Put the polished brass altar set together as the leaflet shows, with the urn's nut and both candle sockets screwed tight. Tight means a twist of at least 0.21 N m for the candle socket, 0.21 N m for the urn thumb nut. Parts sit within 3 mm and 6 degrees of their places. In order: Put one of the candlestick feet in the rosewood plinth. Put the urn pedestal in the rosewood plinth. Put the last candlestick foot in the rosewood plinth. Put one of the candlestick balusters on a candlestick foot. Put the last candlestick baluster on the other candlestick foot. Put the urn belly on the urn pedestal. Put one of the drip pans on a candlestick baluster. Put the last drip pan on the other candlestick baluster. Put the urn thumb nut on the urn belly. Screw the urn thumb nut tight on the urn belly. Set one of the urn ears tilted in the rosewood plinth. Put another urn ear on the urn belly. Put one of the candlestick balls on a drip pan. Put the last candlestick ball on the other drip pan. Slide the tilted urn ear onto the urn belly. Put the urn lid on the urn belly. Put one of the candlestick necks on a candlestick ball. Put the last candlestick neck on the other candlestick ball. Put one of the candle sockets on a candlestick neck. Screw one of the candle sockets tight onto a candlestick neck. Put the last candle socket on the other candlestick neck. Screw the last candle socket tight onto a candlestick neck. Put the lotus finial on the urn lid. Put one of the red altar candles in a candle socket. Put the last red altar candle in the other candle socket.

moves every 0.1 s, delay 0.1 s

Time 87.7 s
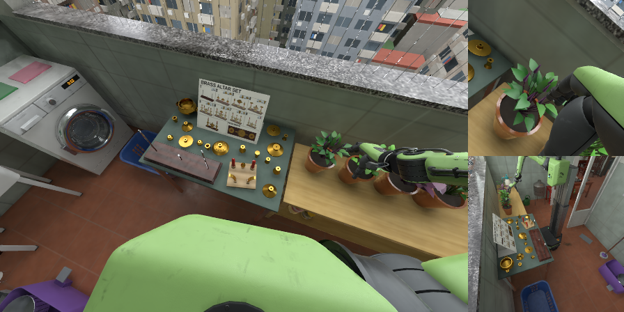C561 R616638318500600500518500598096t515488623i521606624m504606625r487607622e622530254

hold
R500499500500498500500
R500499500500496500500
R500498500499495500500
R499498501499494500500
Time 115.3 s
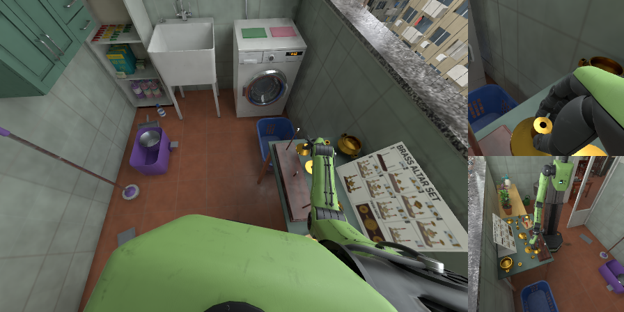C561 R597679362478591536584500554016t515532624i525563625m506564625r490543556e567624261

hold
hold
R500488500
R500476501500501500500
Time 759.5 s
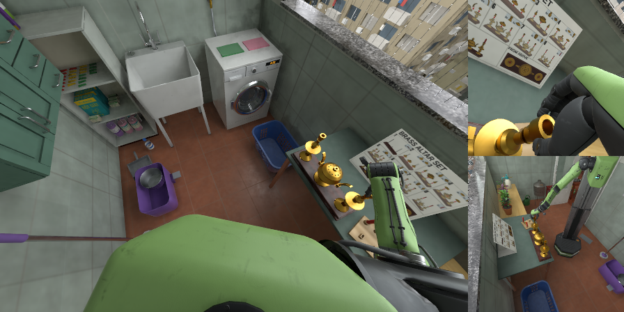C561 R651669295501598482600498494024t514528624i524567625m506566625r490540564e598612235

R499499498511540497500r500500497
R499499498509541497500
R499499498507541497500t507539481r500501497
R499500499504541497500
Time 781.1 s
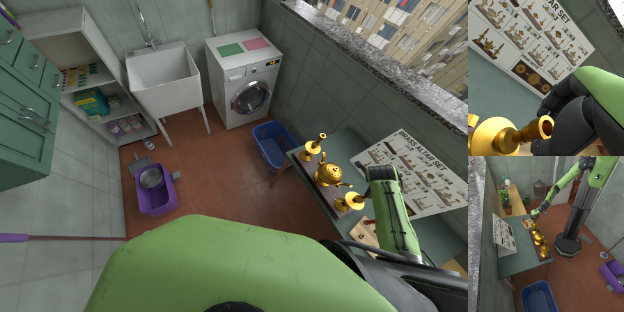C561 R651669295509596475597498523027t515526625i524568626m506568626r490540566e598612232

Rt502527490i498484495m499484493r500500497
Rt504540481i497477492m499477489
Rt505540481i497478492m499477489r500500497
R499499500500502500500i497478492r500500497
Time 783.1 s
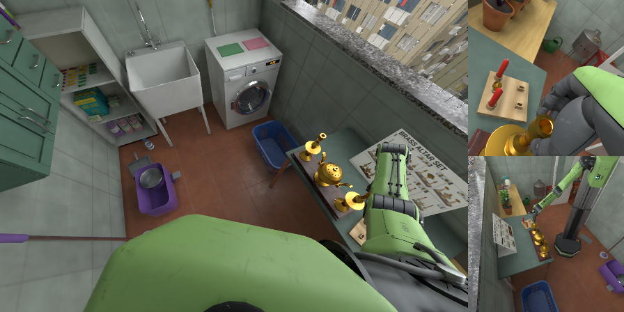C561 R650669294500600499526499403028t516526624i525569626m506569625r490542557e597604265

R500499499501482500500t499493500i499506499r500499504
R501500498501466500500t499496500m500502500r500499505
R501500499500454501500i499501500r500499506
R500500500496448503500r500499505
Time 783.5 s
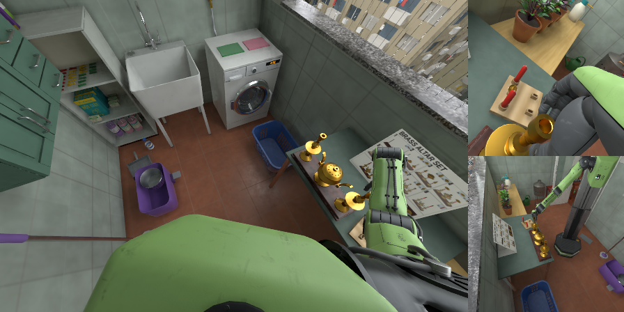C561 R651669294500600500557500418039t515520624i524575625m506573625r490541561e596609256

R500500503492446504500t500505500i500497500m500497500r500499504
R500500504488445504500i500495500m500496500
R499501505486447503500i500495500m500496500
R499501504487455501500t500504500i500495500m500496500
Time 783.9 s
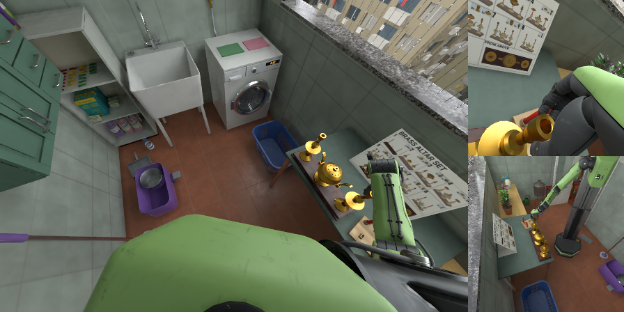C561 R651669294500599485598498482032t515524624i524571625m506570625r490540565e597613238

R498501503489465499500i500495500m500499500
R498501502494481499500t500503500i500495500m500501500
R499500501499497500500t500506499i499496499m500497499
R499500500504511501500t502522493i498489497m499488496r500501498
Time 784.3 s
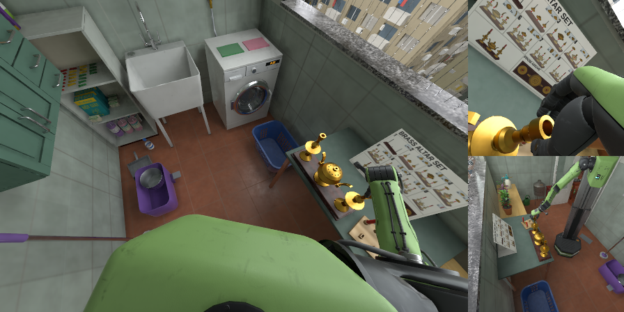C561 R651669295509596474597498524028t515526624i524568626m506570625r490540566e598612231

R500500500507521501500t503530488i498485494m499484494r500500497
R501500499509529501500t504529489i498485495
R501499498511536500500t505531487i497483494m500484493r500500497
R500499497511539498500i497484495m500485494r500500497
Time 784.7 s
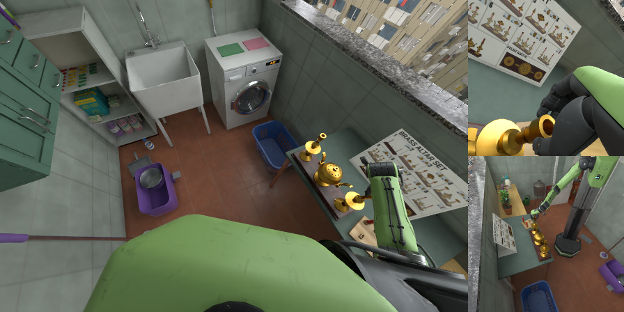C561 R651669295501599483600498491024t514529624i524567625m506568624r490540563e598613235

R499499497510539497500t504527489i498485495m500486495
R499499498508540497500r500501497
R499500498506541497500
R499500499503541498500m500487496r500501497
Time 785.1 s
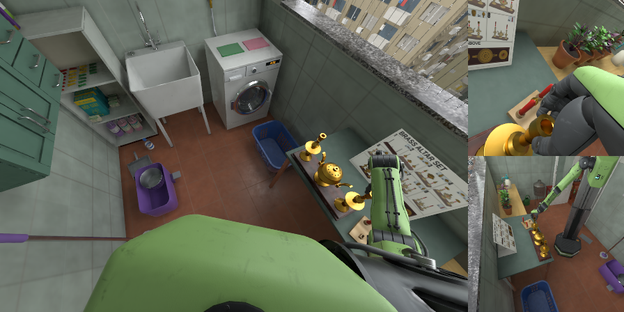C561 R651669295499600498578500438023t516529624i525567625m506567624r490541559e596612244

R499500499501539498500t502522492i497488496m500489496
R498499500500534499500t500508498i499496499m500497499r500499500
R498499500499527499500t500499500i500501500m500501500r500499502
R498499499499517500500t499498500i500502500m500502500r500500502
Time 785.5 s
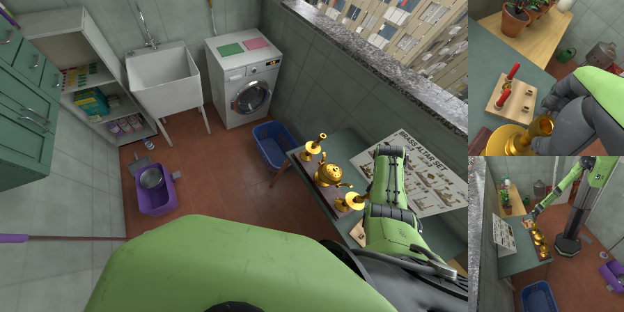C561 R650669294500600500536499407025t516528624i525568625m506568624r490541558e596607259

Rt500497500i500503500m500503500
R499500499500496500500t500497500i500504500m500504500
R500500500501485500500t500494500i500504500r500499503
R502500499501470500500i499502500m500502501r500499505
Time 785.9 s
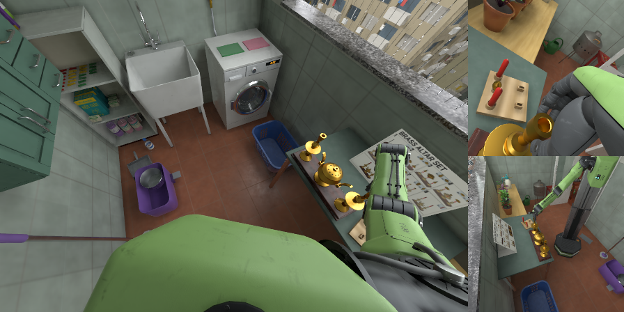C561 R650669294500600499531499405032t516524624i525572625m506571624r490541559e597605264

R502500499501456501500t499497501r500499505
R501500500497448503500m500501501r500500504
R500500502493446504500t499502500i499498500m500498500
R500500504489445504500t500506500i500495500m500495500
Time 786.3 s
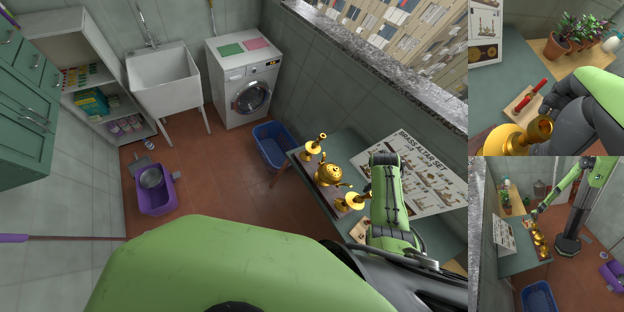C561 R651669294498600496581499442038t515520625i524573625m506573625r490540565e596612247

R499501505486446503500
R498501504486453501500i500495500m500495500
R497501503489462499500t500504500i500495500m499500500
R498501502494478499500t500504500i499500500m500501500
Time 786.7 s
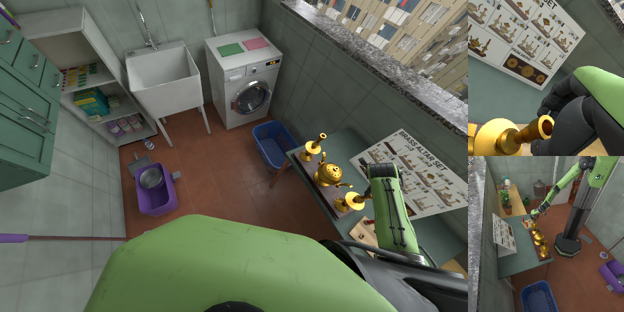C561 R651669295505597477599498511028t515525624i524569626m506569625r490540566e598612234

R499500501498494500500t500504499i499498499m500497499
R500500500502509501500t501520494i498490497m500488496r500500498
R500500500506518501500t503531488i498482495m499483494r500500497
R501500499509528501500
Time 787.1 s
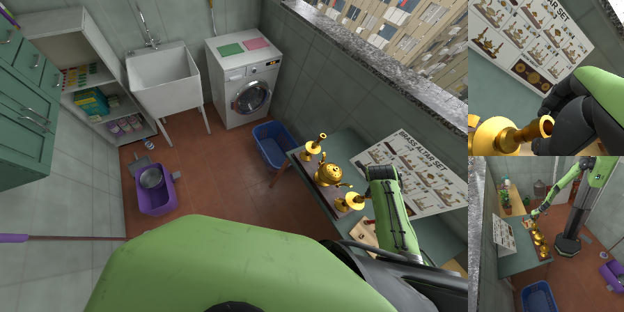C561 R651669295506597476599498515025t515528624i523568625m506568625r490540565e598612232

R501499498511535500500t504532487i498482495m499482493r500500497
R500499497511538499500t505535485i498482494m500482493r500500497
R499500497510539497500
R499500497509540497500t505538482i497479492m500480491r500501497
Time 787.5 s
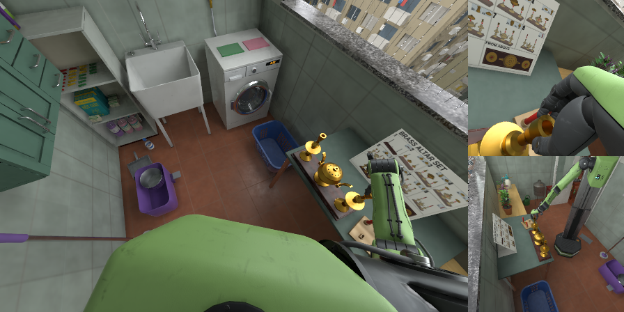C561 R651669295498600491594498466023t515529624i524567625m505567625r490540561e597613239

R499500498507541497500t505540480i497478492m499479491r500501497
R498500498504541498500
R498500499501540499500t503535484i497481493m500482493
R498500499500535499500t501515496i498492498m501493498
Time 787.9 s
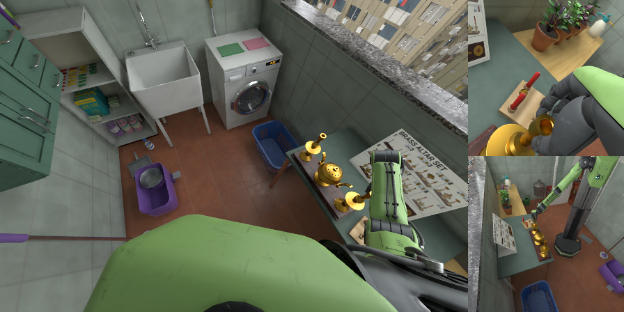C561 R651669294500600500559500419022t516529624i525567625m504566624r490541558e596611250

R498500499499529499500t500499500i499500500m501501500r500500501
R498500499499519500500t500498500i499502500m501502500
R498500500499509500500t500497500i499503500m501504500
R499500500500498500500t500497500i499504500m500505500
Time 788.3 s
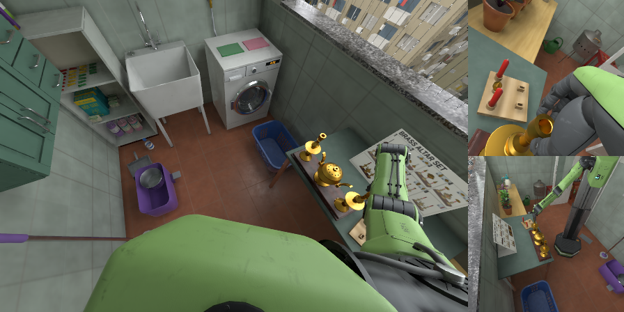C561 R650670294500600499526499403027t516526624i525569626m505568625r490541558e597605264

R500499500501488500500t499493500i499505500m500506501r500499503
R501499499501472500500t499495500m500503500r500499505
R501500499501458501500i500501499m501501500r500499506
R501500499498449502500i500499500m501500500
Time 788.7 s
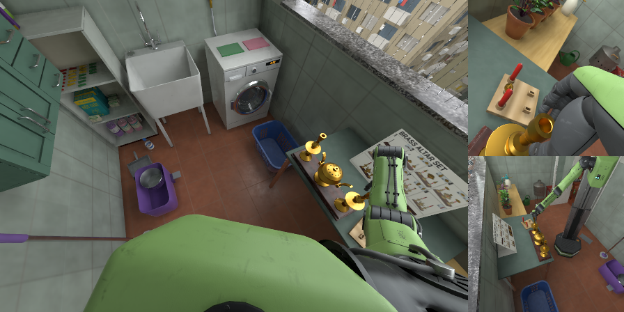C561 R650669294500600500551500414038t516520624i524574626m505573625r490540562e596608258

R501500501494446504500t499502500r500500503
R500500503489445504500t500505500i500496500m500496500
R499501505486446503500t500505500i500494500
R498501505486452501500t500504500i500494500m500495500
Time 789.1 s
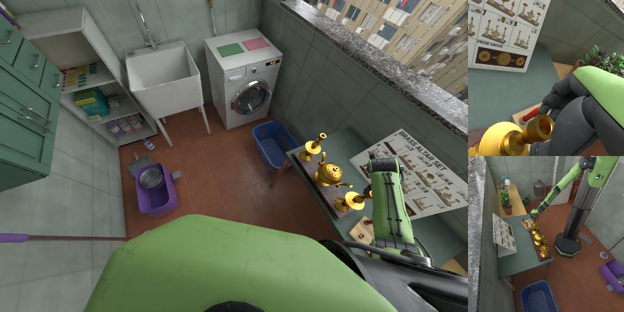C561 R651669294499599488597498475033t515523624i524572626m506571625r490540566e597613240

R498501504488460500500t500504500i500495500m500496500
R498501502492474499500t500504500i500500499m500501500
R498501501496488499500t499500500i500498500m500499500
R499501501499497500500t501517495i499489497m500492497r500500499
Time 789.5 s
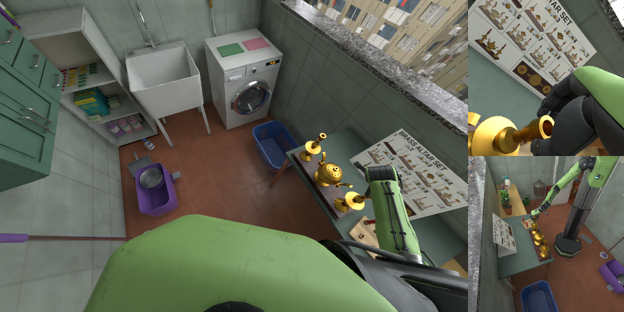C561 R650669295509596474597498524028t516526625i524569625m506569625r490540566e598612232

Rt503532487i498480494m499483493r500500497
Rt505541480i497476491m499478490
R499500501501502500500r500500497
R500500501501503500500t505540480i496477492m500479491r500500497
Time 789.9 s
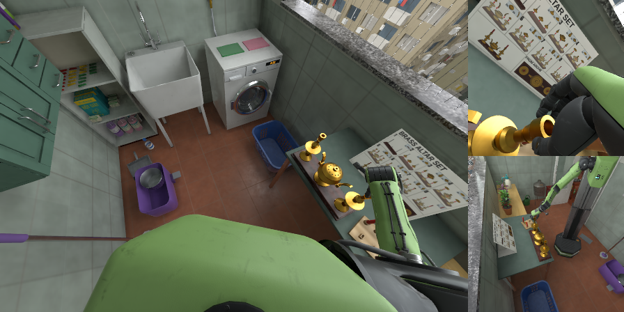C561 R650670295509596474597498525023t515529624i525566625m505567625r490540563e598612231

R500500501503508500500
R501499500505516501500r500500497
R501499499508526501500
R501499499510534500500t507540480r500501497
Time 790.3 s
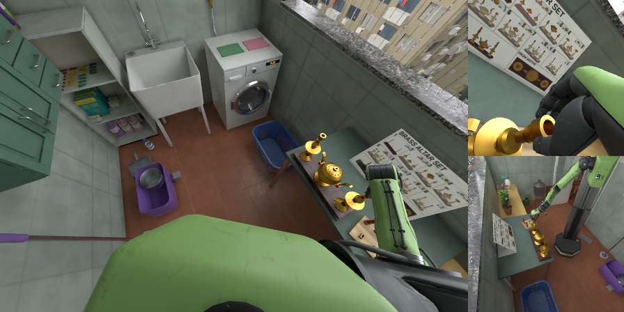C561 R651669295504598479600498508023t514529624i526566625m506568625r490540560e598613233

R501499498511538499500
R500500498511539498500
R499500498509540497500i495477491r500501498
R499500498507540497500
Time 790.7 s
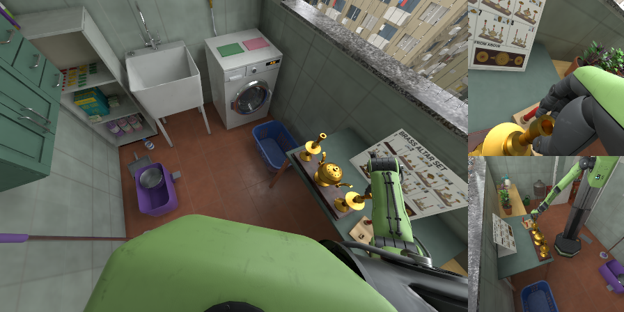C561 R651670295499600494589499455022t515529624i526566626m506567624r490541558e597613240

R499500499504540498500
R498500499502541498500t506539481i495478491m500481492r500501499
R498500500500537499500t502520494i497489497m500490497r500501500
R498500500499530500500t499500500i501500500m500500501r500500501
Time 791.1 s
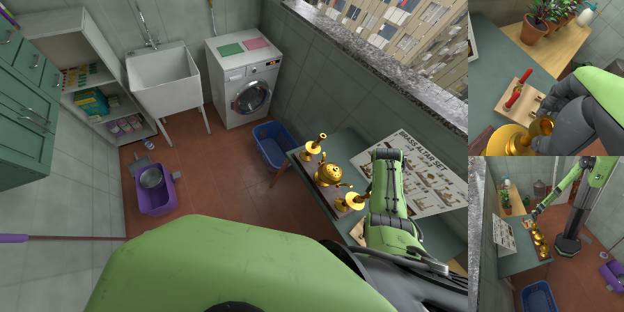C561 R651670294500600500549500413023t516529624i524567626m506567624r490542556e596610254

R498500500499520500500t499498500i501501500m499502500r500499501
R498500500500511499500t499498500i501502500m500503500
R498500500500500499500t499497499i500503499m500504499
R499499500501490500500t499492499i499506499m500507500r500499502
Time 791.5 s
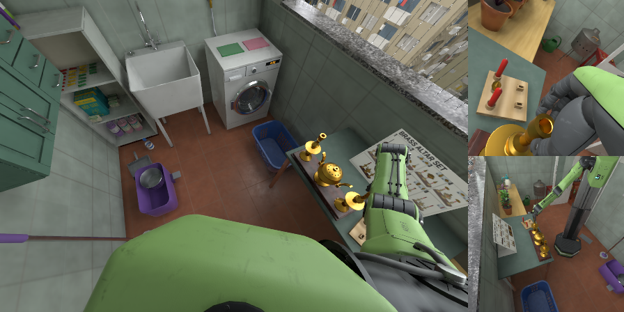C561 R650670295501600499526499403028t516526624i526569626m506569624r490542557e597604265

R501500499501476501500t499494500i498505499m500504501r500499505
R502500499501461501500i498503500m500501501r500499506
R501500499499451501500i499500500r500499506
R500499501495447503500t500501500r500500505
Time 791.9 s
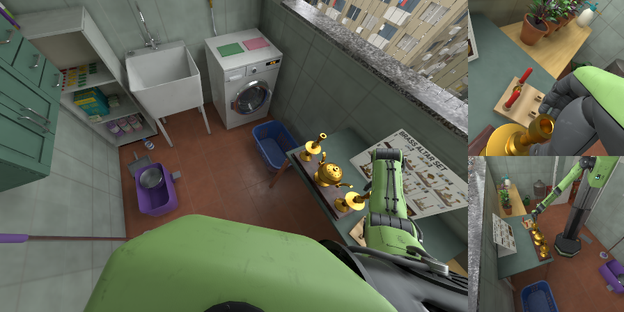C561 R651670294500600500563500422040t515519624i524575625m506574625r490540562e596610254

R500500503490445504500t500505500i500495500m500495500
R499501505487445504500
R498502505486450502500i500496500m500495500
R498501504487458500500t500503500i500495500m500495500
